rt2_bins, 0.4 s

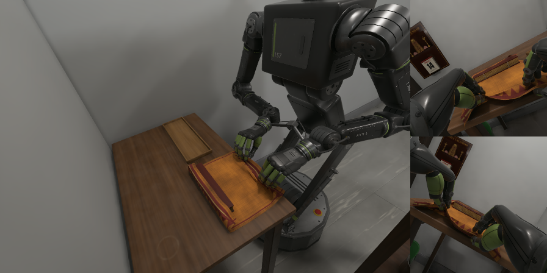R 332 64 25, 62 30 -72, 74 8 67, 9, tips 15 27 124, 21 50 125, 4 52 126, -13 53 122, -27 55 109. L 351 185 39, 52 -20 -83, -85 -4 -52, 0, tips 15 -38 125, 23 -48 125, 4 -47 126, -13 -47 121, -28 -49 109. Base. Camera 652 504 549, -29 -75 -60, -88 45 -14

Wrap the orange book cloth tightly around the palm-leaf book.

0 128 128 128 128 128 128 255 129 138 126 127 125 126 128 126 127 128 125 128 128 124 128 128 128 128 128 128 128 255 128 128 128 128 128 128 128 128 128 128 128 128 128 128 128 128 128 128
